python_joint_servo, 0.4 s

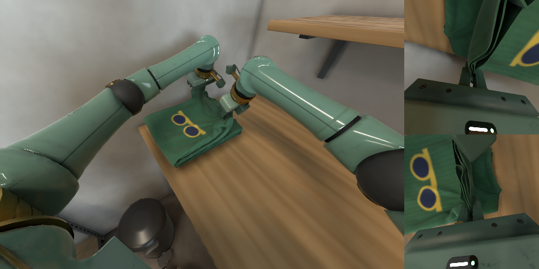R joints 103 -9 -74 57 96 -84 24, 641 166 119, 30 42 -86, 89 -45 9, 6. L joints 100 29 -65 62 95 -125 -48, 721 320 120, 25 29 -92, -89 45 -10, 8. Torso joints 167. Base. Head 28 44. Camera 221 39 422, 63 34 -69, 47 -88 0
right.servo_j([1.798, -0.161, -1.297, 0.993, 1.680, -1.469, 0.425])
right.gripper.move(0.006)
left.servo_j([1.750, 0.507, -1.126, 1.080, 1.665, -2.190, -0.830])
left.gripper.move(0.008)
torso.move(0.167)
base.move(0.000, 0.000, 0.000)
head.move(0.490, 0.767)

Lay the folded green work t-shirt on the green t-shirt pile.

right.servo_j([1.770, -0.168, -1.288, 0.934, 1.674, -1.443, 0.363])
right.gripper.move(0.005)
left.servo_j([1.742, 0.449, -1.134, 0.983, 1.602, -2.136, -0.891])
left.gripper.move(0.005)
head.move(0.488, 0.768)
